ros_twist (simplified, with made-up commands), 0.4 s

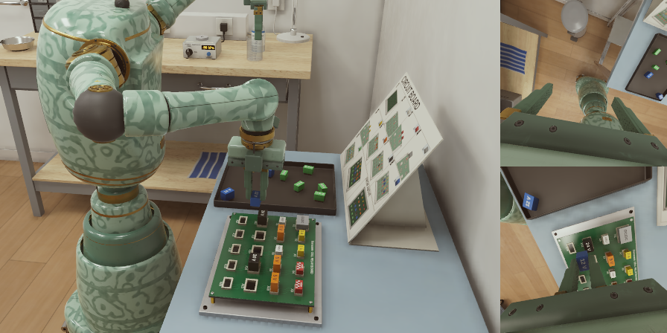R 440 -394 115, 0 1 -100, 99 -14 0, 19. L 428 211 317, 0 0 -100, 0 -100 0, 110. Base. Camera 460 -1265 654, -3 88 -48, 100 4 0

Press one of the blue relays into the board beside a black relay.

right_twist: {linear: {x: 0.019, y: -0.086, z: -0.068}, angular: {x: 0.00, y: 0.02, z: 0.09}}
right_gripper: {position: 0.000}
left_twist: {linear: {x: 0.000, y: 0.000, z: 0.000}, angular: {x: 0.00, y: 0.00, z: 0.00}}
left_gripper: {position: 0.110}
cmd_vel: {linear: {x: 0.000, y: 0.000}, angular: {z: 0.000}}
